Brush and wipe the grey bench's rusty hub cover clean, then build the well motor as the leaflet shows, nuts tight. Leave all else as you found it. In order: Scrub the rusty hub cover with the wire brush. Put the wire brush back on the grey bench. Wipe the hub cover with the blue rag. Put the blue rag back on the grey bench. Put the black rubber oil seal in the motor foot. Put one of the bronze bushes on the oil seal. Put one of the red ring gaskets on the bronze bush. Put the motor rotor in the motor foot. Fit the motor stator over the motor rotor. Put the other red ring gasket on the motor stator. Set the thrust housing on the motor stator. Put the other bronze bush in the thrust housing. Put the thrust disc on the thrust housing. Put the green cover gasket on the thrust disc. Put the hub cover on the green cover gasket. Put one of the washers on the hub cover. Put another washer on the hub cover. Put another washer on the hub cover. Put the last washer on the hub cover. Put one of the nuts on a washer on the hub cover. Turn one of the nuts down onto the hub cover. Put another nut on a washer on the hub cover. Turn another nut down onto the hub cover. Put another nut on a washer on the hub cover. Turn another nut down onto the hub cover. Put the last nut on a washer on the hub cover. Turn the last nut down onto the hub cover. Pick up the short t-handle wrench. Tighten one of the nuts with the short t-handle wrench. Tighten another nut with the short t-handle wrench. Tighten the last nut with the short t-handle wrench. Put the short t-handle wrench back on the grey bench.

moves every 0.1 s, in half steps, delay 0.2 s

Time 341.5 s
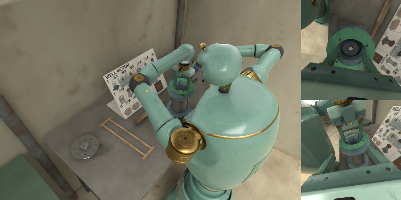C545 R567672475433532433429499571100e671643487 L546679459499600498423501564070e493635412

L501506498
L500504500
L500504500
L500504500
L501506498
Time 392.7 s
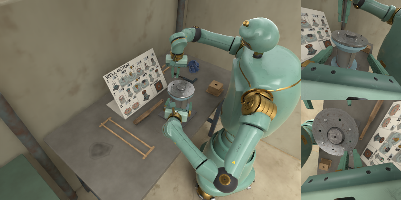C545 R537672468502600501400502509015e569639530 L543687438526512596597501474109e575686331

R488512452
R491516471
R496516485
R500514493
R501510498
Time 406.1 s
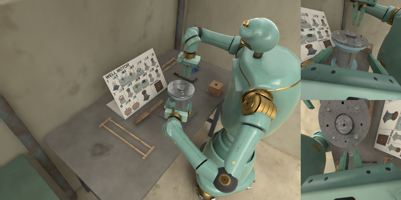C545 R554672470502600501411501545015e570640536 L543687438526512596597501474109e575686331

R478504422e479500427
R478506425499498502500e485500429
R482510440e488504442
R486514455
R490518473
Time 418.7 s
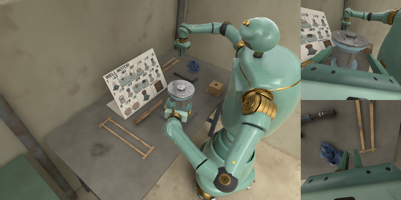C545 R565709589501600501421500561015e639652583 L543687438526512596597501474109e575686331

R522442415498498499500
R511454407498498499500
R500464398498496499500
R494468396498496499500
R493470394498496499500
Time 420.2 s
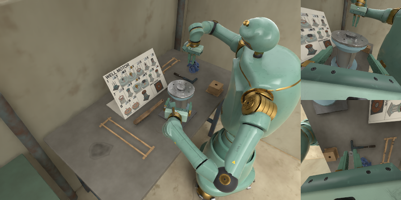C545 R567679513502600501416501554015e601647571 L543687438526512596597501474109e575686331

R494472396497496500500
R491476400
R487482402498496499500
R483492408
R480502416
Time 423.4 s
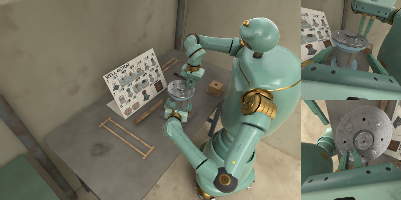C545 R558681459501600501413501549015e567647529 L543687438526512596597501474109e575686331

hold
R503498500500500500505
hold
hold
R500500500
hold
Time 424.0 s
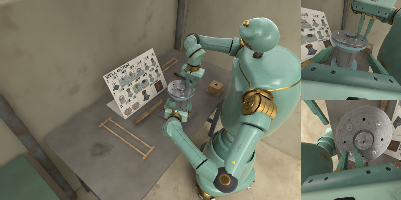C545 R558681459502600501413501549020e567647529 L543688438526512596597501474109e575686331

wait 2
R502490501
R502478501
R502466504
R505462514500498500500
R512468541
R520478571500496500503
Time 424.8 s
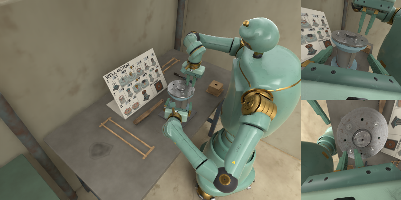C545 R558675460502600501413501549020e568643530 L543687438526512596597501474109e575686331

R526486593500494500500e538500584
R529492600500494500497
R523500601500492500500
R513510601501490498500
R504520600501488498500
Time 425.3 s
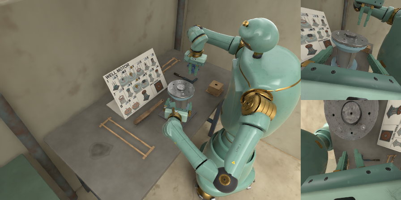C545 R564672482501600500411501545020e579642551 L543687438525512596597501474109e575686331

R496528601501488498500
R491534600501488498500
R490534599503486500500e576518558
R491534600502486501503
R491534600502486501500
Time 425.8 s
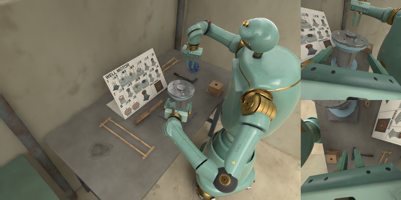C545 R563679508502600500406502534020e599645570 L543687438525512596597501474109e575686331

R491536600500486500497
R491534600500486500500
R491534600502488501500
R493532599502488501500
R493534599502486501500
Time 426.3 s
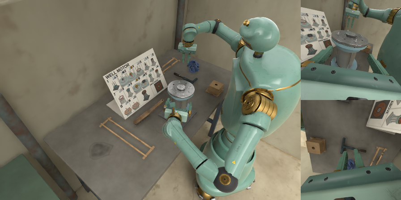C545 R561688534501600500403501522020e618648579 L543688438525512596597501474109e575686331

R491534597502486501500
R488536595502488501500
R484542593503488500503
R478550585503488500500
R471560580502488501497
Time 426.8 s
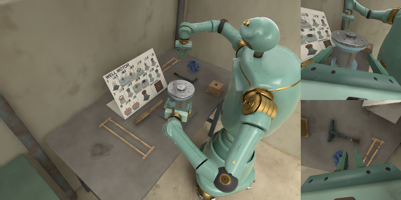C545 R559698560502600500401502510023e628649582 L543687438525512596597501474109e575686331

R467564575502488501500
R463566575502488501500
R463564572502488501500
R465564568502490501500
R468560554502494501500
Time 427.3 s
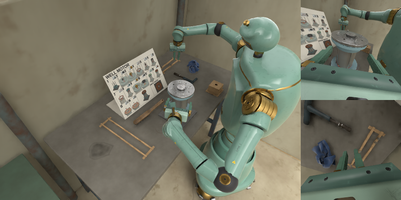C545 R551715580502600501400502499020e622654580 L543688438525512596597501474109e575686331

R471554536500496503503
R479546519
R487536508502500501497
R492526501
R497518498
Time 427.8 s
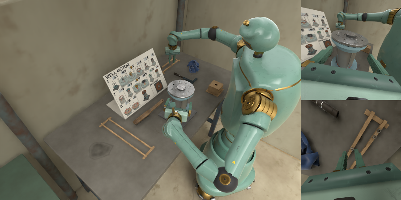C545 R545728589501600501400502496021e614660577 L543688438525512596597501474109e575686331

R500508497
hold
R500500500
R500500500500500500503
hold
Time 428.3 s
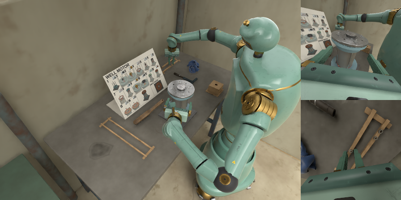C545 R544731589501600502400501496020e614661576 L543687438526512596597501474109e575686331

R501498498500500500497
hold
hold
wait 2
R500504500
R500510500500500500503
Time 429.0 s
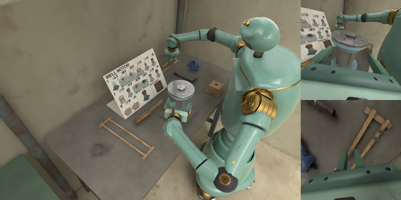C545 R544731589501600501400501496020e613661576 L543688438526512596597501474109e575686331

R500512500
R502512501500500500495
R503508500
R501506498
hold
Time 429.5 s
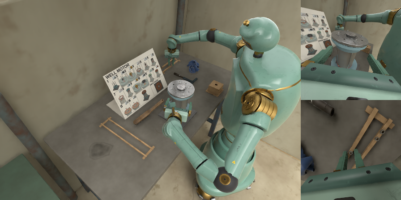C545 R544733589502600501400502496018e613662576 L543688438526512596597501474109e575686331

hold
R500500500499500502496
hold
R502498501500500500496
hold
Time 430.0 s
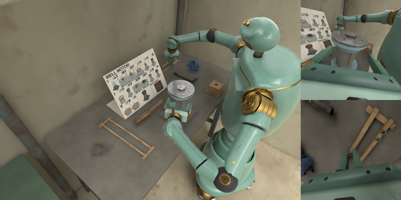C545 R544734589501600501400501496014e613663576 L543687438526512596597501474109e575686331

R501498498500500500497
R501500498
hold
hold
hold
R500496500
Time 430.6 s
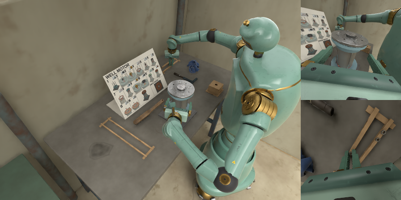C545 R544734589501600501400501496009e613663576 L543688438526512596597501474109e575686331

R500492500
R500486500
R502480501
R504474498500498500500
R508468493500494500500
R515454483500486500500
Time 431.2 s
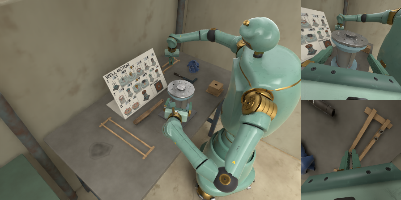C545 R545730589501600501400501496009e614661577 L543688438526512596597501474109e575686331

R521442471500478500500
R529438457500472500500
R533438445498466499500
R536438440498464499500
R536438440498462499500
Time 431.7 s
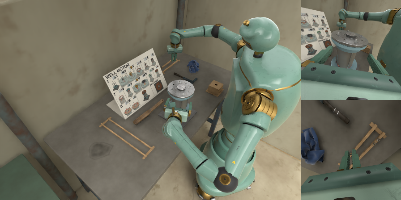C545 R551716581500600502403501475009e622654580 L543687438526512596597501474109e575686331

R536438440498462499500
R535438439500462497500
R530442435500464497500
R520448428498466499500
R510456415498470499500
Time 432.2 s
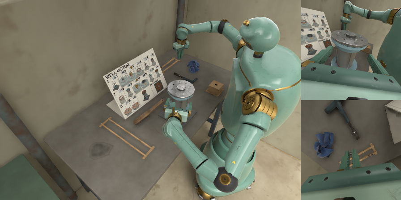C545 R560700565500600502417501445009e629649582 L543687438526512596597501474109e575686331

R501462404498474499500
R495466398498474499500
R494468396498474499500
R494468399500476500500
R496470400500476500500
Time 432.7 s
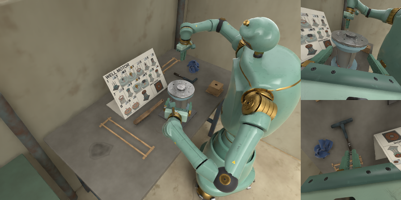C545 R560691541500600502433501426009e620646580 L543688438526512596597501474109e575686331

R497470399498476499500
R495470398498474499500
R494470399498474499500
R494470399497476500500
R496470400497476500500
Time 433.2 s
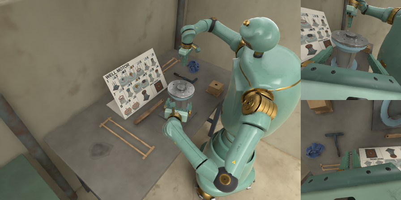C545 R559683515500600502451502413009e602641572 L543688438526512596597501474109e575686331

R496470400500476500500
R495470402500476500500
R493470401499476502500
R494470399497476500500
R494470399498474499500e444482417
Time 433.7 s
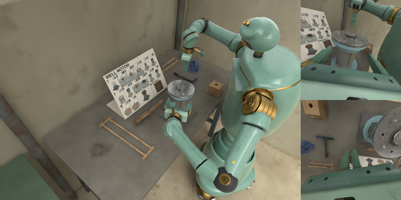C545 R557675490500600502471502404009e584635555 L543688438526512596597501474109e575686331

R491478404498472499500
R486490411499470502500
R483500418499470502500
R480506421499468502500
R479510423497468500500
